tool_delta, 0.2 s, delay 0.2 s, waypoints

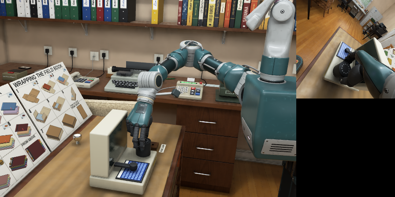R -3 479 958, -1 100 0, -31 0 -95, 44, tips 14 15 124, 24 76 125, 6 74 125, -10 42 56, -22 42 51. Camera 579, 1 31 95, 100 -3 0

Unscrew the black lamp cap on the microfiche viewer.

R503500500499501481502t499499500i500502500m500502500r500499500l501500501
